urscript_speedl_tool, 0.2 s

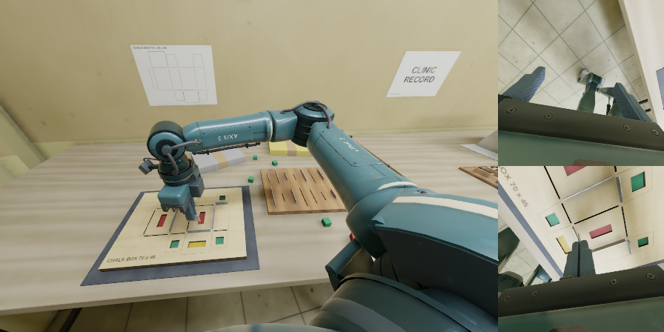R -149 345 282, 1 100 0, 7 0 100, 1. L -491 300 -23, 0 100 0, 62 0 78, 110. Base. Head -34 35. Camera 427, 0 57 82, 100 0 0

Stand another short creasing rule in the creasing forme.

speedl(in_tool([0.137, -0.050, 0.036, 0.00, 0.00, -0.52]), a=5) # right
rq_move(255) # right
speedl(in_tool([0.000, 0.000, 0.000, 0.00, 0.00, 0.00]), a=5) # left
rq_move(0) # left
set_base([0.000, 0.000, 0.00])
set_head([0.00, 0.00])
